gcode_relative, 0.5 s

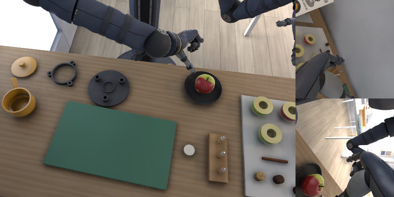R 409 140 177, 16 65 -74, -97 23 -1, 72, tips 15 -12 123, 15 106 124, 6 44 74, -10 40 66, -21 39 60. L 476 370 322, 57 -82 -1, -75 -53 39, 96, tips 15 12 123, 21 -106 124, 4 -106 125, -13 -107 122, -28 -104 102. Camera 868 -56 797, -44 5 -90, 5 100 3

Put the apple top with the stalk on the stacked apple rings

T1 G91 G1 X-4.0 Y-7.2 Z4.8 A0.0 B0.0 C0.0 S71.2
